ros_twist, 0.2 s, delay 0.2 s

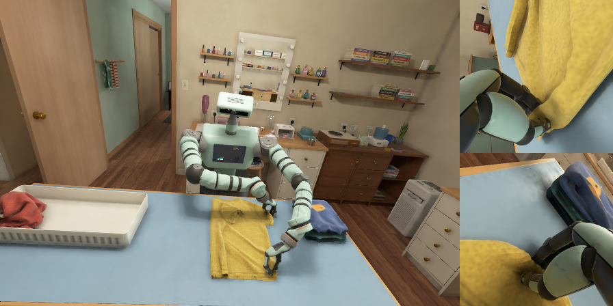R 394 206 812, 0 0 -100, -7 100 0, 2, tips 13 34 103, 17 49 104, 3 49 104. L 718 145 814, 42 3 -91, -8 100 -1, 0, tips 13 -36 103, 17 -47 104, 3 -47 104. Base. Camera 1224 -138 1514, -91 12 -41, 8 99 11

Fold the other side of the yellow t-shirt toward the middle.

right_twist: {linear: {x: 0.003, y: -0.061, z: 0.100}, angular: {x: 0.15, y: 0.03, z: 0.00}}
right_gripper: {position: 0.000}
right_thumb: {thumb_x: 0.000, thumb_y: 0.000, thumb_z: 0.000}
right_index: {index_x: 0.000, index_y: 0.000, index_z: 0.000}
right_middle: {middle_x: 0.000, middle_y: 0.000, middle_z: 0.000}
left_twist: {linear: {x: 0.004, y: -0.021, z: 0.047}, angular: {x: 0.14, y: -0.11, z: 0.09}}
left_gripper: {position: 0.000}
left_thumb: {thumb_x: 0.000, thumb_y: 0.000, thumb_z: 0.000}
left_index: {index_x: 0.000, index_y: 0.000, index_z: 0.000}
left_middle: {middle_x: 0.000, middle_y: 0.000, middle_z: 0.000}
cmd_vel: {linear: {x: 0.000, y: 0.000}, angular: {z: 0.00}}
